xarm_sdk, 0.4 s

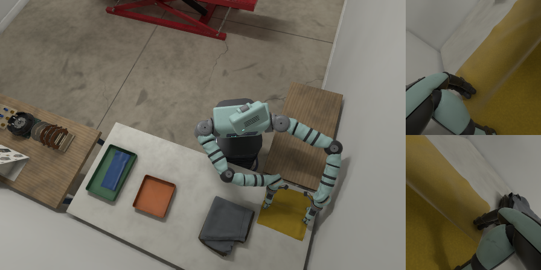R 512 137 12, 1 -1 -100, 90 -44 2, 81, tips 13 -7 103, 18 89 104, 3 89 106. L 612 353 12, 1 0 -100, -90 44 -1, 62, tips 13 -2 104, 18 -76 105, 4 -78 105. Base. Camera 631 -132 1580, -36 -7 -93, 5 99 -10
right.set_servo_cartesian([512.0, 136.8, 12.1, 179.1, 0.1, 63.6])
right.set_gripper_position(850)
right.move_thumb(13.3, -6.5, 103.1)
right.move_index(17.7, 89.0, 104.3)
right.move_middle(3.2, 89.0, 106.0)
left.set_servo_cartesian([611.7, 353.3, 12.4, -179.5, 0.2, -116.3])
left.set_gripper_position(656)
left.move_thumb(12.9, -2.1, 104.1)
left.move_index(18.0, -76.2, 105.0)
left.move_middle(3.9, -77.6, 105.2)
base.move(0.0, 0.0, 0.0)

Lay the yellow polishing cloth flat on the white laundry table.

right.set_servo_cartesian([511.6, 137.4, 34.0, 180.1, 0.0, 63.5])
right.move_thumb(12.5, -10.1, 103.1)
right.move_index(17.8, 89.0, 104.5)
right.move_middle(3.7, 88.0, 105.7)
left.set_servo_cartesian([611.9, 353.0, 34.6, -180.0, 0.1, -116.3])
left.set_gripper_position(646)
left.move_thumb(12.7, -2.5, 104.2)
left.move_index(18.0, -76.5, 105.0)
left.move_middle(4.2, -76.1, 105.5)
